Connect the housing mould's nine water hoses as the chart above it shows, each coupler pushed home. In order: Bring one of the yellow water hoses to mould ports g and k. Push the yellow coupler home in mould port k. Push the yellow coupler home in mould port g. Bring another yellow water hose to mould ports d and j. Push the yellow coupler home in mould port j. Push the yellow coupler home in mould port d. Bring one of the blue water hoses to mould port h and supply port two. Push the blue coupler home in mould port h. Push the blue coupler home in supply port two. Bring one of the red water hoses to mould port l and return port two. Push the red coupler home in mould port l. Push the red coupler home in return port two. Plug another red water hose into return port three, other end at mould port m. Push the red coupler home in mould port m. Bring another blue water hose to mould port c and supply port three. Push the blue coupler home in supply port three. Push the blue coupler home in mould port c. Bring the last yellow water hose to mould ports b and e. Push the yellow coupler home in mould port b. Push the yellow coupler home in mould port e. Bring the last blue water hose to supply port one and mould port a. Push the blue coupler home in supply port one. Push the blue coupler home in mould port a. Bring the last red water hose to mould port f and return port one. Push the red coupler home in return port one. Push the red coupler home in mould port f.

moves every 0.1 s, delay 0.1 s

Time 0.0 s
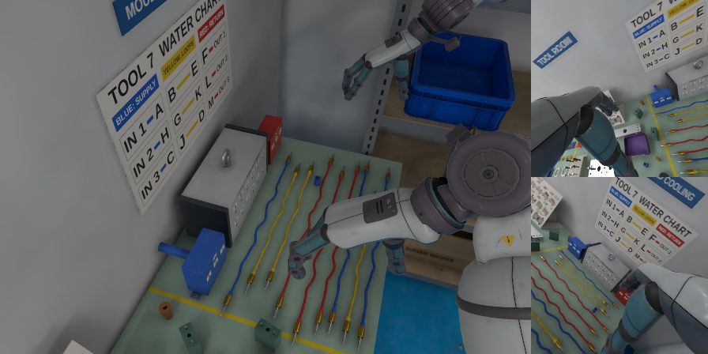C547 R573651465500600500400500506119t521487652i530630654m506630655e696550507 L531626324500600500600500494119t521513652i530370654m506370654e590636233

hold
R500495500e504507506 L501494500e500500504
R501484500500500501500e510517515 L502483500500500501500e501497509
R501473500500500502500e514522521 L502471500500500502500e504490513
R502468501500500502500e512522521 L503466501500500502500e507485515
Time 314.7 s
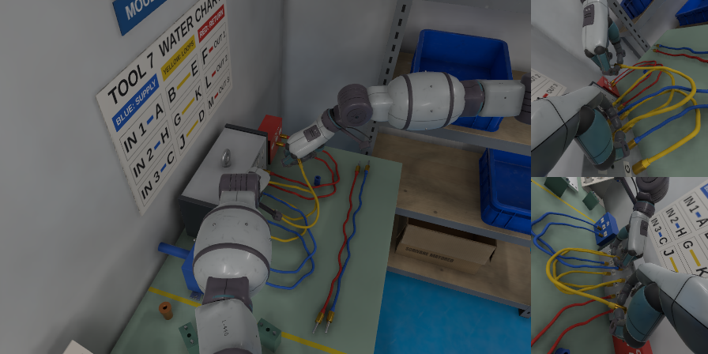C547 R523703456483591538409500459001t528541634i529569635m509555578e666638442 L490714426479596518467510406000t528458634i528433635m509444578e492644281

hold
hold
hold
hold
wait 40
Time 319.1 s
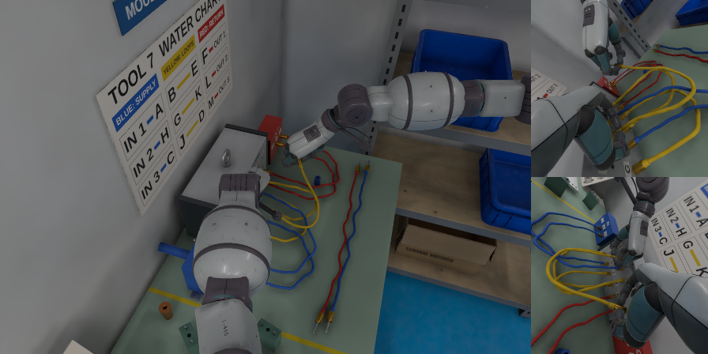C547 R523703456483591538409500459001t527540634i529569635m509555578e666638442 L490714426479596518467510406000t528458634i528433635m509444578e492644281

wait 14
L492502500
L496502498
L501502497e498498496
L504502497e498498497
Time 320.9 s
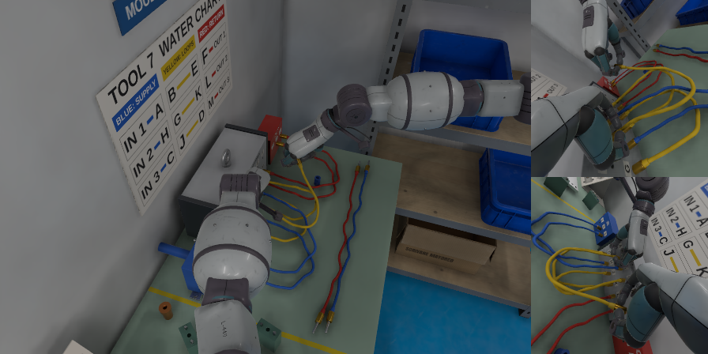C547 R522704457483591537409500459001t527540634i529569635m509555578e666638442 L490714425479596518468510406000t527457634i528432636m509444578e492644280

Rt500514494 L504501498t498493496i500504496m500501503
Lt499502499i499494498m500502509
L503500499t499508501i498488499m500501508
Lt500509502i498487500m500501510
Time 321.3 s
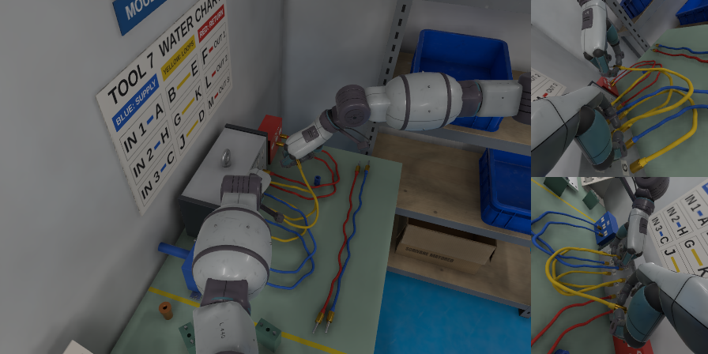C547 R522704456484591537409500459001t527541634i529569635m509555578e665638442 L491715424479596518468510406000t524457633i527429634m509446584e491644280

Lt500507500i499491501m500500507
Li499494501
Lt500500499
Li500498501
L500500500
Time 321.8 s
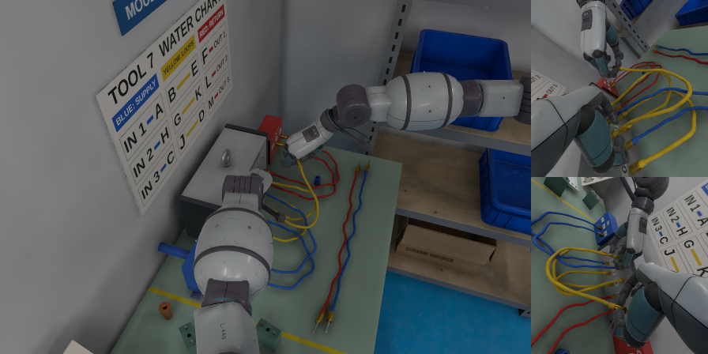C547 R523704456484591537409500459001t527541634i529569635m509555578e666638442 L491714424479596518468511406013t524465633i526418635m509446593e491644280

L501498500
L505491499498498502500
L509482497496495504500i500500501
R502499500499499500500 L517475494494491506500i500501500
R504499499498496500500 L523475491494488507500i500502499
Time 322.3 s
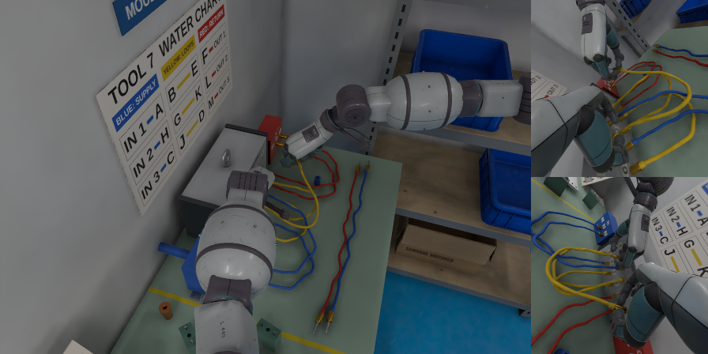C547 R522704457484591537409500459001t527541634i529569635m509555578e666638442 L493711424476596515471507405013t524465633i526417636m509446593e490642280

R507500497497493499500 L526480490495486506500
R508500496495490498500 L524486490497485504500i500501500
R509500496494488497500 L523492489499484503500
R509499495494486497500 L522494489499484503500
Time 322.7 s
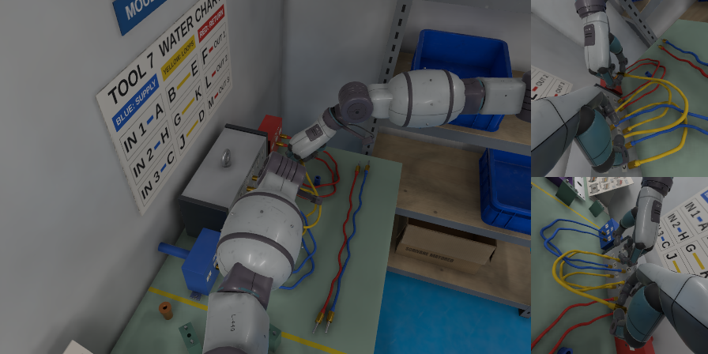C547 R525704455482593532413500451001t527541634i529569635m509555578e667637442 L502703419468595504488500401012t524465633i526419635m509446593e490642281

R509499495493486497500 L522494489499484503500e506507508
R510499494493487497500 L523493490499484503500e507505511
R510500495493487497500 L523494490499484503500e508507513
R511500495494487498500 L524495491499484503500e510508515
